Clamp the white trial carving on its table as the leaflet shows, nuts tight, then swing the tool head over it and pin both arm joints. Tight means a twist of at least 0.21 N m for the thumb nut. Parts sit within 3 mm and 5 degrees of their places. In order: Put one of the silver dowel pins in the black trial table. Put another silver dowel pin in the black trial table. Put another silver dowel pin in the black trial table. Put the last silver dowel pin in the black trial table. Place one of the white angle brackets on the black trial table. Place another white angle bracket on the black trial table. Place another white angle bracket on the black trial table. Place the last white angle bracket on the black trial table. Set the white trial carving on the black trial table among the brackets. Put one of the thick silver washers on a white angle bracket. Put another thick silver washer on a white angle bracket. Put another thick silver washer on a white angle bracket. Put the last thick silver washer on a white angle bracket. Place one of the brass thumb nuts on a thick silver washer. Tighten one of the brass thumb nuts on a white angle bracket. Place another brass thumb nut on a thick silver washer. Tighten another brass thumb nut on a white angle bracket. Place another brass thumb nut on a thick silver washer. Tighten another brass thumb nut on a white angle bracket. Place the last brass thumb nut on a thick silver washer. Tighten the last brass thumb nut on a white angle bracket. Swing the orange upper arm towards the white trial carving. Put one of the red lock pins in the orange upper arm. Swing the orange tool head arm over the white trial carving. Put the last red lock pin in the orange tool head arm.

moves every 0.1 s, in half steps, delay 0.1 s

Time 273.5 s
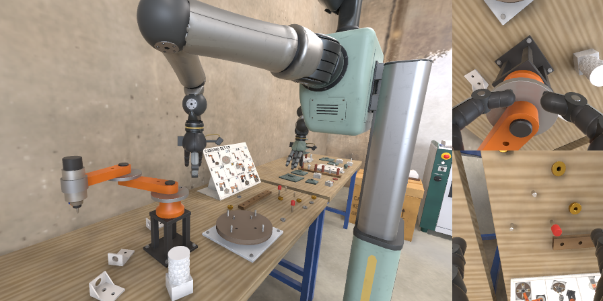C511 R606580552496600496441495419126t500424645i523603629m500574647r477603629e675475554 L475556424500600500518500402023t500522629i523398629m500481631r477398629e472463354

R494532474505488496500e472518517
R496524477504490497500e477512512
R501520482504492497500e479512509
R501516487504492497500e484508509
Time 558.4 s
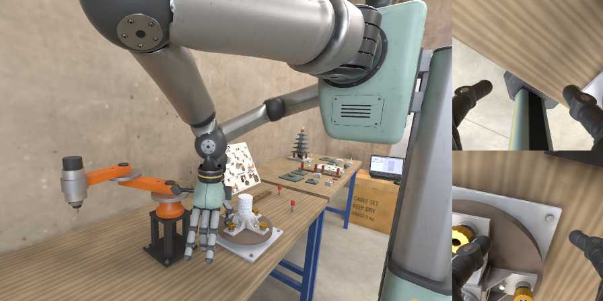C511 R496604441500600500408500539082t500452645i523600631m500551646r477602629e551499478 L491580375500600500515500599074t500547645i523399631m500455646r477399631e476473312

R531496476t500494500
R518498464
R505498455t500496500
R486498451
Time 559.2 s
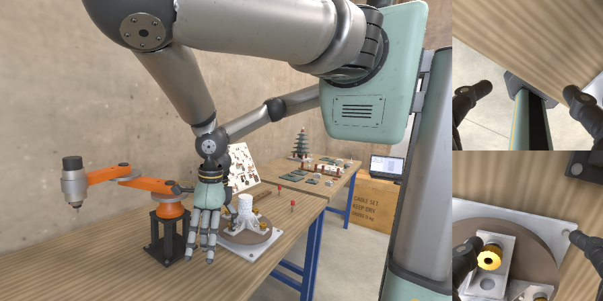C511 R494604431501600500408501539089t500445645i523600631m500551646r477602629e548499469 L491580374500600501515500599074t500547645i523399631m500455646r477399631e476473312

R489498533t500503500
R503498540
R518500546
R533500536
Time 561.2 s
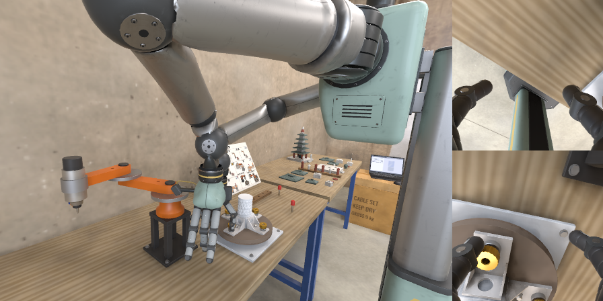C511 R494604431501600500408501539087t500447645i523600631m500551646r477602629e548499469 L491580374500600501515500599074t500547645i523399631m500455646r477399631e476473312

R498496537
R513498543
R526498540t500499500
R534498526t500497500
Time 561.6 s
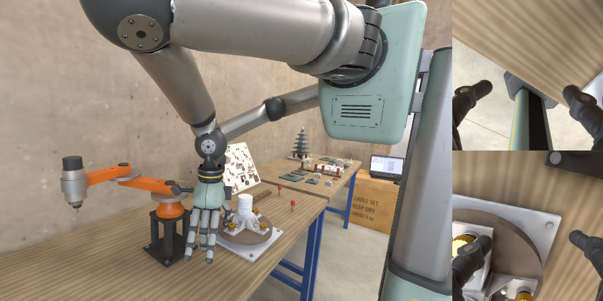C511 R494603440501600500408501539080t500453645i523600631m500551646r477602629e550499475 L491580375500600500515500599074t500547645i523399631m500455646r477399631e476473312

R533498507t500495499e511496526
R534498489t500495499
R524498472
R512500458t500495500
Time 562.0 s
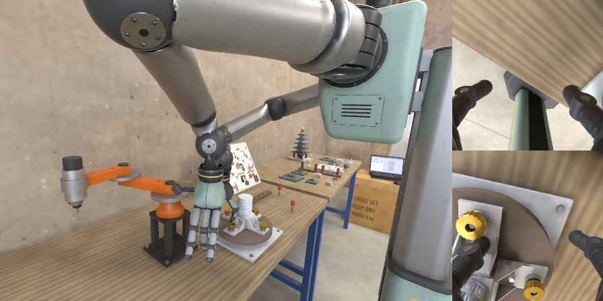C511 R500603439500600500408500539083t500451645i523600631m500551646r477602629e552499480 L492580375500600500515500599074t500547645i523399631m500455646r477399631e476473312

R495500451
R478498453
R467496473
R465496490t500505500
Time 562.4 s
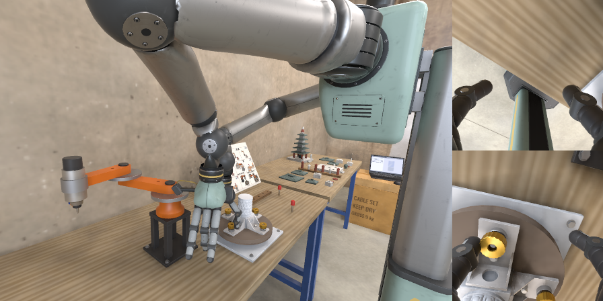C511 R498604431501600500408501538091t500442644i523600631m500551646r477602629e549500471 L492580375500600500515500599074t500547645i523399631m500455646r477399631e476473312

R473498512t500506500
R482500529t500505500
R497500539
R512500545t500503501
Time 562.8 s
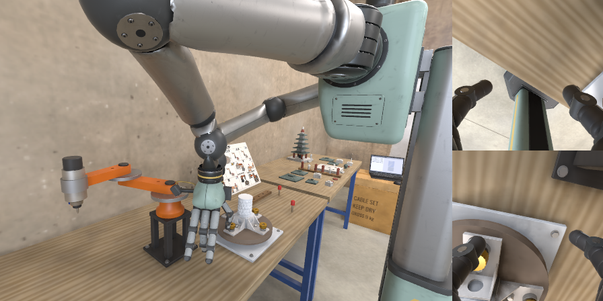C511 R492604435500600499408501540084t500450645i523601631m500551646r477602629e548499470 L491580375500600500515500599074t500547645i523399631m500455646r477399631e476473313

R529500543
R542498532t500497500e514494549
R543498513t500495500
R534496492t500495500i500503497
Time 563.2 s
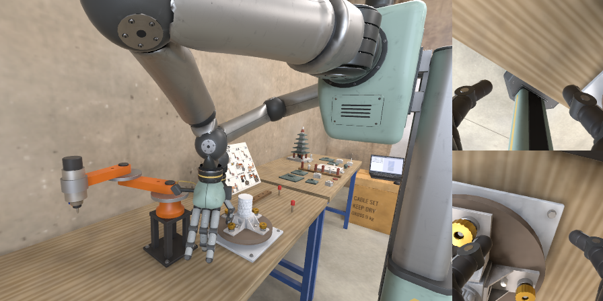C511 R497604442500600500408500539083t500451645i523601631m500551646r477602629e552498480 L491580375500600500515500599074t500547645i523399631m500455646r477399631e476473312

R522498469t500497500
R506500455
R490500451
R477498455
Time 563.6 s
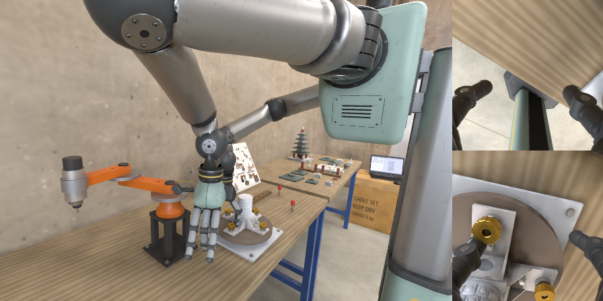C511 R500604434501600500408501538090t500443645i523601631m500551646r477602629e551500476 L492579375500600500515500599074t500547645i523399631m500455646r477399631e476473312

R477498471t500504500
R488498489t500505500
hold
Rt500501500
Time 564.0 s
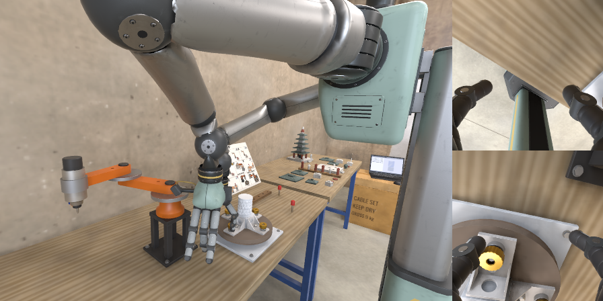C511 R497604430501600500408501539086t500447645i523601631m500551646r477602629e549500471 L491580375500600500515500599074t500547645i523399631m500455646r477399631e476473312

hold
hold
R488498500
R474500506
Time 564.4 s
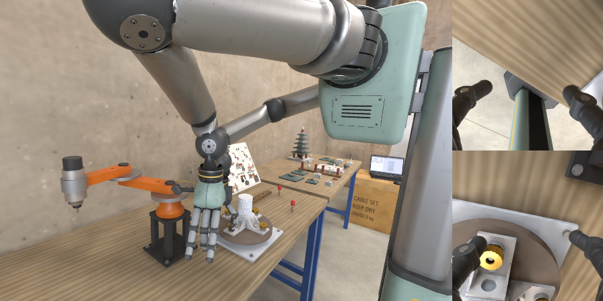C511 R497604430500600500408501539086t500447645i523601631m500551646r477602629e549500470 L492580375500600500515500599074t500547645i523399631m500455646r477399631e476473312

R474500518
R487498532
R505498541
R521498548
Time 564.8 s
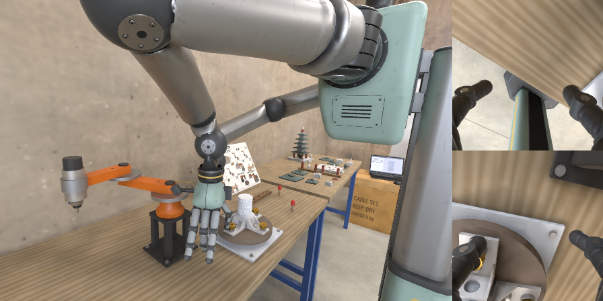C511 R491604434500600499408500539085t500448645i523601631m500551646r477602629e548499470 L491580375500600500515500599074t500547645i523399631m500455646r477399631e476473312

R537498545t500497500e516494550
R542498528t500494500e515494543
R539498503t500493500
R530498482t500497500
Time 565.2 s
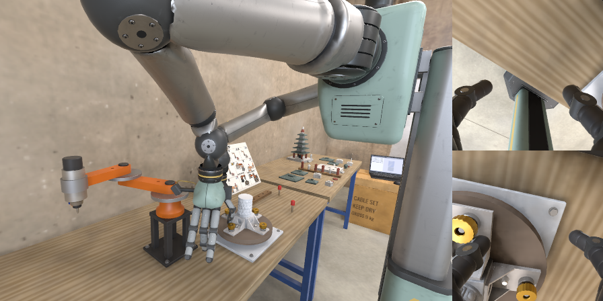C511 R498604442500600500408500539085t500448645i523601631m500551646r477602629e552499480 L492579375500600500515500599074t500547645i523399631m500455646r477399631e476473312

R516500463
R502500455t500501500
R488498452
R474496456t500504500
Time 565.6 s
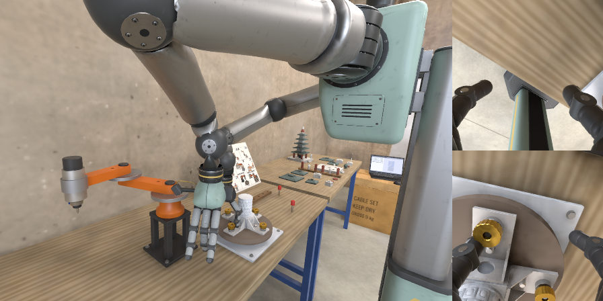C511 R500604433501600500408501538091t500443645i523601631m500551646r477602629e551500475 L492580375500600500515500599074t500547645i523399631m500455646r477399631e476473312

R467498477t500506500
R469498499t500506500
R476498519t500502500
R488498534
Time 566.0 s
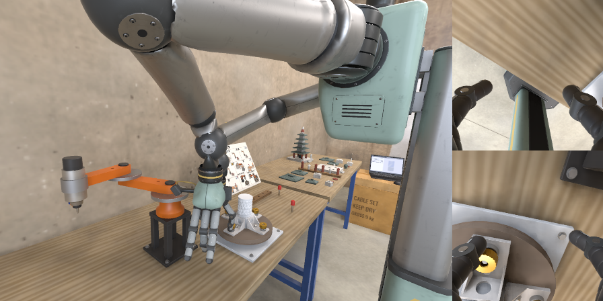C511 R493604431501600500408501539085t500448645i523601631m500551646r477602629e548500468 L491580375500600500515500599074t500547645i523399631m500455646r477399631e476473312

R504498543t500499500
R519498549
R535500544t500496500e514494549
R545500527t500494500
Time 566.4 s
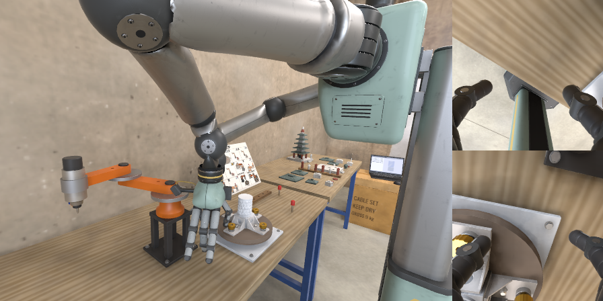C511 R493604439500600500408500540082t500452645i523601631m500551646r477602629e550499476 L491580375500600500515500599074t500547645i523399631m500455646r477399631e476473312

R542500503t500493500
R533498482t500497500
R518500464
R505500455t500501500
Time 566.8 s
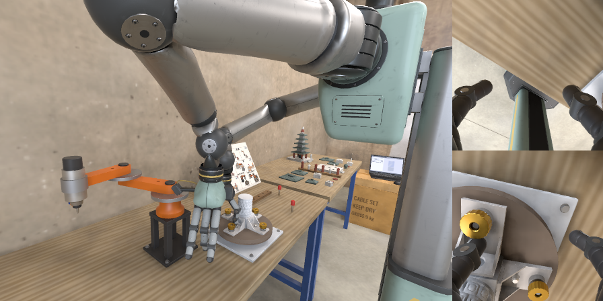C511 R501604439500600500408500539087t500446645i523601631m500551646r477602629e552500479 L492579375500600500515500599074t500547645i523399631m500455646r477399631e476473312

R505498457
R512496466t500503500
R513498484
Rt500501500
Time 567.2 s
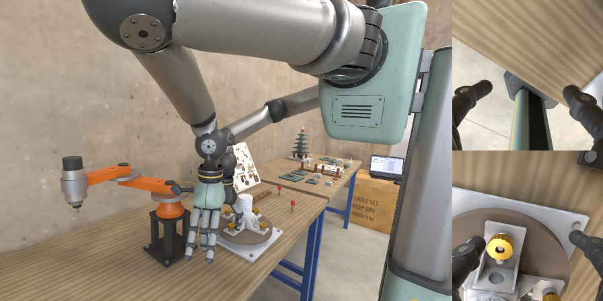C511 R502604431500600500408500539087t500447645i523601631m500551646r477602629e551501476 L491580375500600500515500599074t500547645i523399631m500455646r477399631e476473312

hold
hold
R517498498501492503500t500501500i500502498m500497500
R531498494500486504500t500505500m500494500
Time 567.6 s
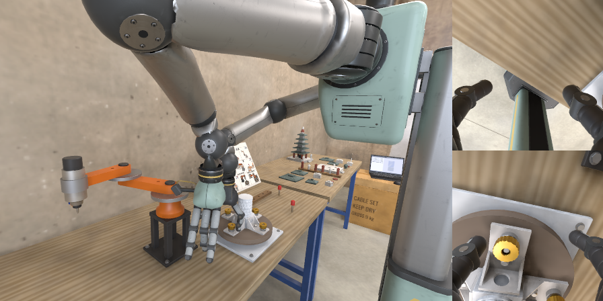C511 R504604431500600500407500537086t500447645i523600631m500551646r477602629e552501477 L491580375500600500515500599074t500547645i523399631m500455646r477399631e476473312

R531498497499484506500t500508499m500490497
R525498500499482506500t500511494m500489492
R514500503500482504500t500509493m500488488e504490514
R508502502498482504500t500507493m500489487
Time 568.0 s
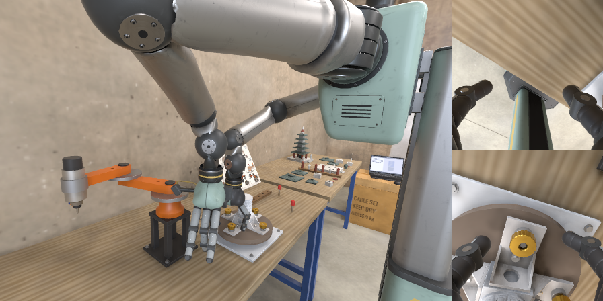C511 R508604430496600499403496524063t500457641i523600632m500537639r477602629e554500482 L492579375500600500515500599074t500547645i523399631m500455646r477399631e476473312

R504506502498484504500t500507491m500490491
R502508501499484506500t500508490m500490496
R503508499499482506500t500510492m500490499
R503508499497482505500t500507495m500489500
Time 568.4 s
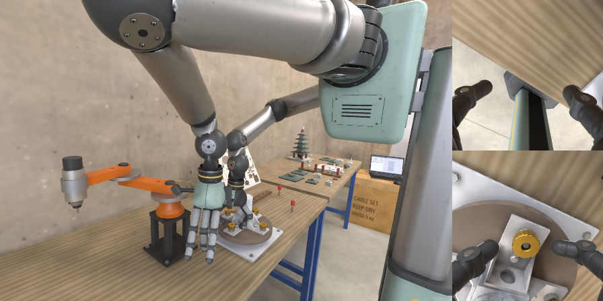C511 R508606430493600498401493513044t500466632i523600632m500527631r477602629e555500484 L491580375500600500515500599074t500547645i523399631m500455646r477399631e476473312

R502508501497484505500t500506498m500489500
R502506501497484505500t500505500m500495500
Rt500505501
R504500500500496500500t500506501m500501499
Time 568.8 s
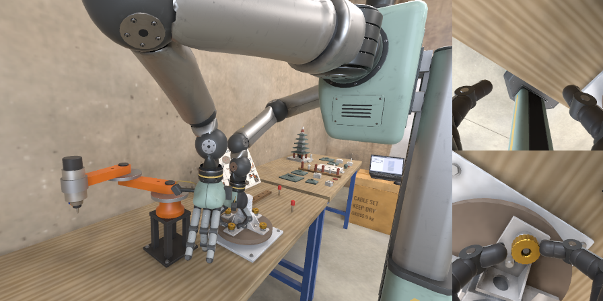C511 R508608431490599495401490501027t500473629i523600632m500518631r477602629e556500486 L491580375500600500515500599074t500547645i523399631m500455646r477399631e476473312

Rt500509500
Rt500511500
Rt500503498i500502498m500492497r500499501
Rt500506495i500499501m500482491r500496504
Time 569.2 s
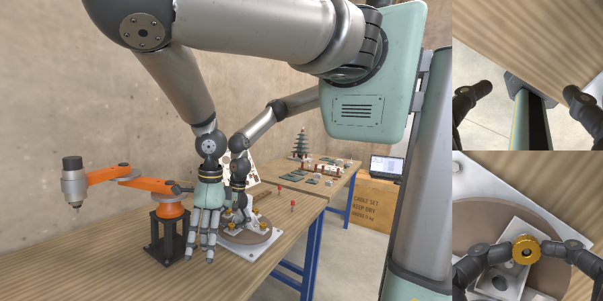C511 R509608431490599495400490501022t500480630i523600632m500520631r477602629e556500486 L492580375500600500515500599074t500547645i523399631m500455646r477399631e476473312

Rt500511492i500496503m500474485r500494505
Rt500512492i500494505r500494505
R503498499499502502500t500515492i500493505m500476485r500494505
R504498500499508502500i500493505r500494505
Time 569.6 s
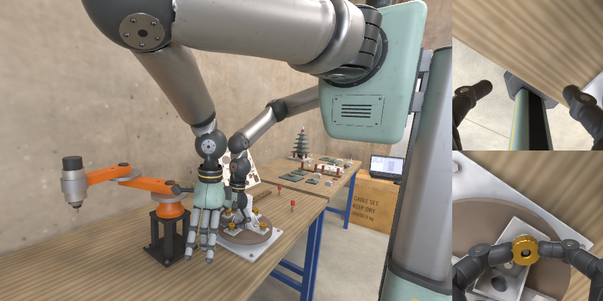C511 R508608431490599495401490501020t500479628i523594636m500516630r477596635e556501486 L491580375500600500515500599074t500547645i523399631m500455646r477399631e476473312

R504498500500514500500r500493505
R504498500500522500500i500494504
R504498500500528500500
R504498500500532500500r500496503e499510493
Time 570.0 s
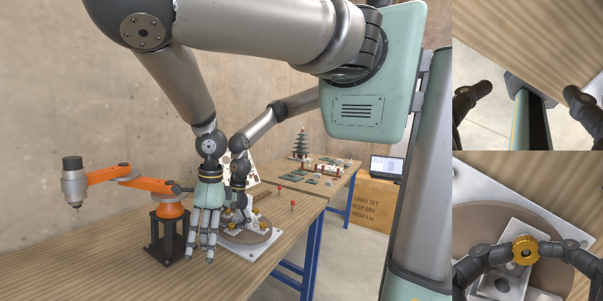C511 R508608431489599496401490514020t500479628i523588640m500516630r477589639e556503486 L491580375500600500515500599074t500547645i523399631m500455646r477399631e476473312

R504498500500534500500t500514493i500498501r500495503
R504498500500534500500
R504498500500532500500m500476486r500499500
R504498500502532501500i500498501r500499500
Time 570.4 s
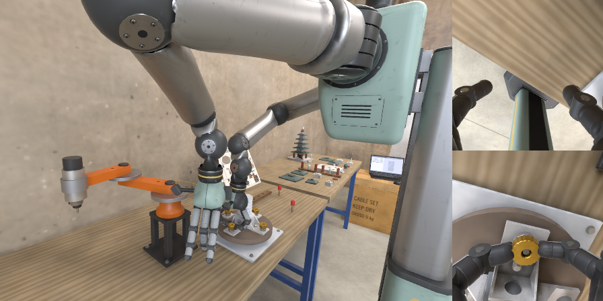C511 R508608431489599499409490540020t500479628i523585642m500516630r477584642e557505485 L491580375500600500515500599074t500547645i523399631m500455646r477399631e476473312

R504498500502532501500t500513493r500498501e511528492
R504498500500532500500i500498501r500496502
R504498500500534500500
R503498499500534500500i500498501m500477486r500497501e511530488
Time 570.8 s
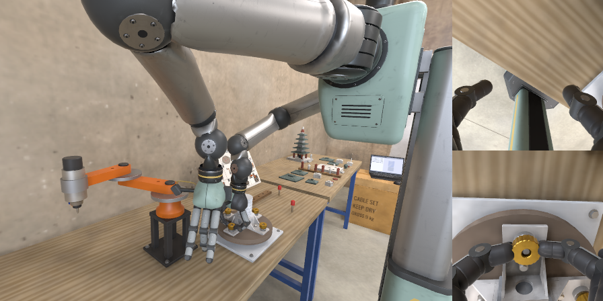C511 R508608431489599502419490558020t500479628i523584643m500516631r477582643e559510483 L491580375500600500515500599074t500547645i523399631m500455646r477399631e476473312

R504498497499532502500i500498501r500498501e528556486
R503498499499524502500t500512493r500497501e531556485
R504498500500514500500i500498501m500478486r500497501e520538484
hold
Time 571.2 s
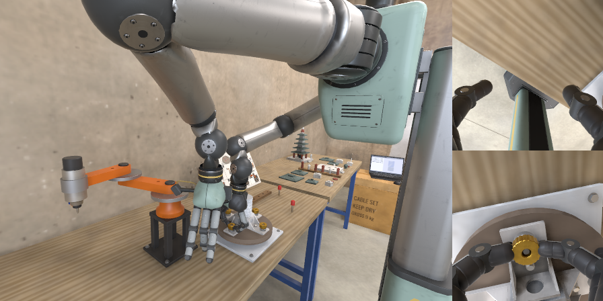C511 R508608431489599504432490573020t500479628i523582644m500516631r477579645e564520481 L491579375500600500515500599074t500547645i523399631m500455646r477399631e476473312

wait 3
Rt500506497m500488494
Rt500501500m500499500
Rt500499500m500500501
Rm500500499
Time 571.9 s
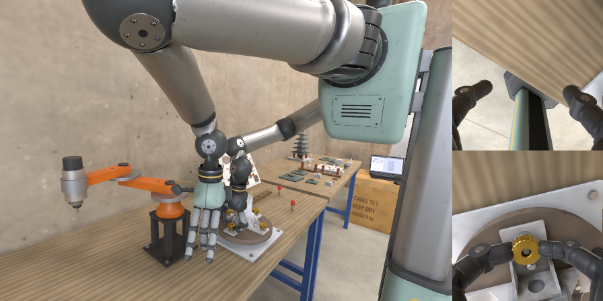C511 R508608431489599504433490574022t500478629i523581644m500518631r477577645e564520480 L491580375500600500515500599074t500547645i523399631m500455646r477399631e476473312

Rt500499499m500500499
Rt500499499m500500499
Rt500494500i500501499m500504499r500502499
Rt500491501i500511493m500508499r500512494
Rt500494501i500514492m500508500r500517491
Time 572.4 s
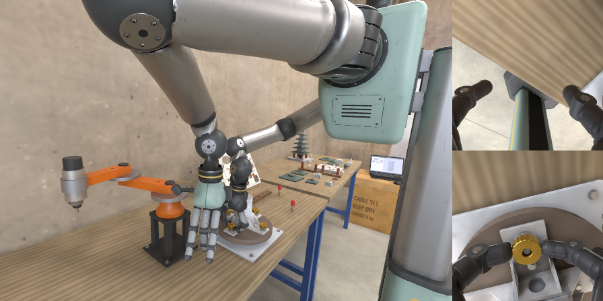C511 R508608431490599504433490574030t500474628i523583643m500522630r477580644e564520480 L491580375500600500515500599074t500547645i523399631m500455646r477399631e476473312

Rt500498500i500513491m500504500r500516490
Rt500501500i500512491r500513491
Rt500502500i500509493r500510492
R502498501500494500500i500507494
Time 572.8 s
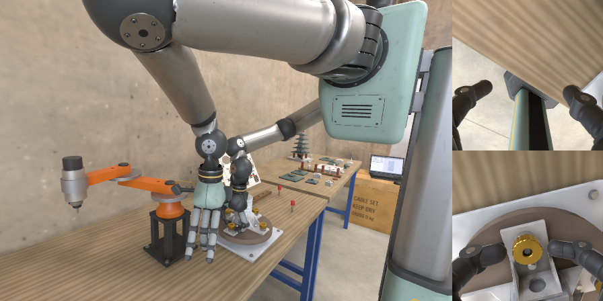C511 R508608431489599504433490574037t500472628i523597634m500526631r477597634e565520480 L491580375500600500515500599074t500547645i523399631m500455646r477399631e476473312

R502498501500482500500
R502498501500470500500i500501499r500502498
R502498501500460500500
R502498501499456502500i500502498r500501499
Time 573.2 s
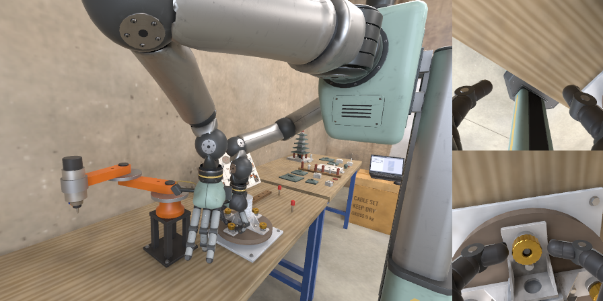C511 R508608431489599502419490558036t500473629i523600632m500526630r477602630e564519482 L491580375500600500515500599074t500547645i523399631m500455646r477399631e476473312

R503498499499454502500i500504497
R503498499500454500500
R502498501500456500500
R502498501498464499500i500501499
